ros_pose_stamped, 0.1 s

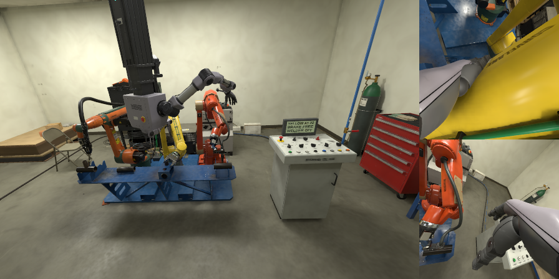R 589 -422 1378, 0 0 -100, 100 0 0, 96, tips 15 -12 123, 26 105 124, 5 106 125, -16 106 122, -40 102 103. L 632 349 1003, 84 -34 -42, 18 -56 81, 28, tips 56 -104 74, 30 -143 97, 5 -150 106, -20 -145 98, -44 -122 85. Base. Camera -887 -1141 1744, 77 50 -40, 52 -85 -5
right_pose: {position: {x: 0.5892, y: -0.4220, z: 1.3775}, orientation: {x: -0.707, y: -0.707, z: 0.000, w: 0.002}}
right_gripper: {position: 0.0960}
right_thumb: {thumb_x: 0.0150, thumb_y: -0.0120, thumb_z: 0.1231}
right_index: {index_x: 0.0259, index_y: 0.1054, index_z: 0.1244}
right_middle: {middle_x: 0.0050, middle_y: 0.1063, middle_z: 0.1253}
right_ring: {ring_x: -0.0161, ring_y: 0.1062, ring_z: 0.1217}
right_little: {little_x: -0.0397, little_y: 0.1020, little_z: 0.1032}
left_pose: {position: {x: 0.6322, y: 0.3493, z: 1.0032}, orientation: {x: 0.789, y: 0.295, z: 0.399, w: 0.363}}
left_gripper: {position: 0.0280}
left_thumb: {thumb_x: 0.0561, thumb_y: -0.1038, thumb_z: 0.0744}
left_index: {index_x: 0.0303, index_y: -0.1435, index_z: 0.0965}
left_middle: {middle_x: 0.0050, middle_y: -0.1501, middle_z: 0.1063}
left_ring: {ring_x: -0.0201, ring_y: -0.1445, ring_z: 0.0976}
left_little: {little_x: -0.0443, little_y: -0.1219, little_z: 0.0848}
base: {forward: 0.0000, left: 0.0000, turn_left: 0.000}

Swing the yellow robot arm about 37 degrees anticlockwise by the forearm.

right_pose: {position: {x: 0.5890, y: -0.4221, z: 1.3773}, orientation: {x: -0.707, y: -0.707, z: 0.000, w: 0.002}}
left_pose: {position: {x: 0.6603, y: 0.3274, z: 1.0031}, orientation: {x: 0.789, y: 0.301, z: 0.395, w: 0.361}}
left_gripper: {position: 0.0286}
left_thumb: {thumb_x: 0.0571, thumb_y: -0.1028, thumb_z: 0.0754}
left_index: {index_x: 0.0304, index_y: -0.1432, index_z: 0.0962}
left_middle: {middle_x: 0.0050, middle_y: -0.1531, middle_z: 0.1022}
left_ring: {ring_x: -0.0205, ring_y: -0.1444, ring_z: 0.0978}
left_little: {little_x: -0.0447, little_y: -0.1218, little_z: 0.0847}
